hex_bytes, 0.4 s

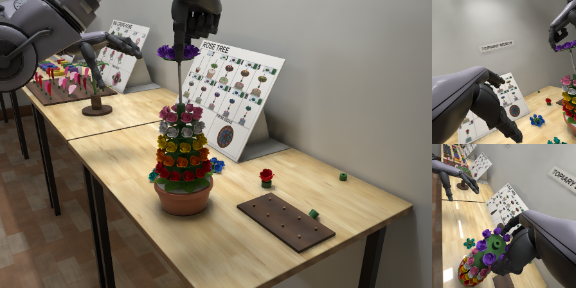R -58 131 761, -12 99 3, 22 0 98, 40, tips 15 8 124, 23 80 126, 5 44 63, -12 43 56, -28 40 51. L -238 211 971, 65 75 -15, -74 56 -37, 96, tips 15 12 123, 26 -105 124, 5 -106 125, -16 -106 122, -40 -102 103. Base. Camera 468, 0 39 92, 100 0 0

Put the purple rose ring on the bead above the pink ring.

7ED800880800800800BE2800800800800800800800800800800800800800800800800800800800800800000800800800800800800800800800800800800800800800800800800
